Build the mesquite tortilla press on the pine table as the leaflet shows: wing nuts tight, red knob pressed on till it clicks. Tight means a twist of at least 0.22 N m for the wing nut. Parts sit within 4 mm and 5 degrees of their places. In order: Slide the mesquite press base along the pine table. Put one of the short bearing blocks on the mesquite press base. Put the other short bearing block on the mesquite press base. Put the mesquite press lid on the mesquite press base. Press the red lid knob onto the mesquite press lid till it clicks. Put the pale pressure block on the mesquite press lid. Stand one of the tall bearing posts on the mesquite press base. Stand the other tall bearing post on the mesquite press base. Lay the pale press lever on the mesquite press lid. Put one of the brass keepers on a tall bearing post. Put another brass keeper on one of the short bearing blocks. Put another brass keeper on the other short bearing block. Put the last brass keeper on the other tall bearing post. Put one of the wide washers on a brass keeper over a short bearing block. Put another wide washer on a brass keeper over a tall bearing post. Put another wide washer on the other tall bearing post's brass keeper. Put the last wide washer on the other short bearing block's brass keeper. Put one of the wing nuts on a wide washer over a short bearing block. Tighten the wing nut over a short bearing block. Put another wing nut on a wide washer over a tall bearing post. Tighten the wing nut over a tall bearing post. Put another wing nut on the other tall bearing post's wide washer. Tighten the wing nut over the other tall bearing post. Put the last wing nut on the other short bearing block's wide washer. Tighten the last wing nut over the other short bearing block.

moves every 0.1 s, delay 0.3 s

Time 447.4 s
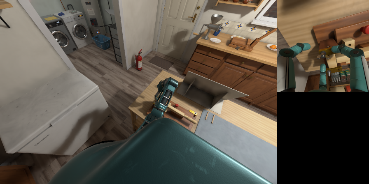C554 R550664361500600500514500401075t500450652i532518648m456525652e522626289 E447554

R504505497i527516502
R504501498i521512500
R504489502i493496499
R503485504i484491499
R505487506i485491499
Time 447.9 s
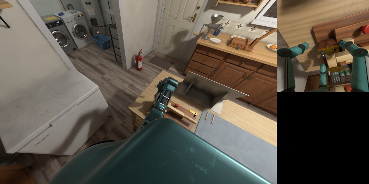C554 R550665360501600499513499401098t500447652i558534654m455526652e521627289 E447554

R507492508i492495499
R509496509
R510499509
R510501509
R508503507
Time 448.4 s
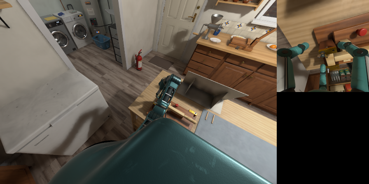C554 R553660363499600500514500401090t500447652i547527652m455526652e524623292 E447554

R506504506
R503504504
R502503503
R500502503
R499501506
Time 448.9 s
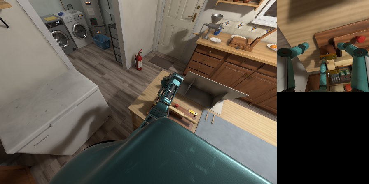C554 R557661366499600499514499401089t500447652i546527652m455526652e527618294 E447554

R499501510
R501501511
R504500510
R506499509m504498500
R508499507m505497500
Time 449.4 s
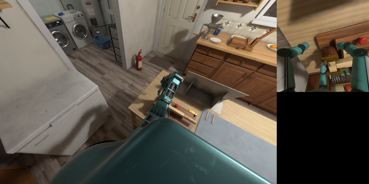C554 R557661369499600499514499401090t500447652i546527652m453527652e527616296 E447554

R510500504m506497500
R510500500m506496500
R509501497m507496500
R508500493
R506500491
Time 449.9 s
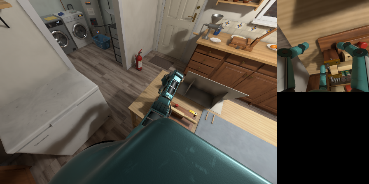C554 R560661373499600499513499401091t500447652i546527652m452528653e529610299 E447554

R504500489
R503501488
R501501487m499500500
R499501487m498501500
R495501489m496502500
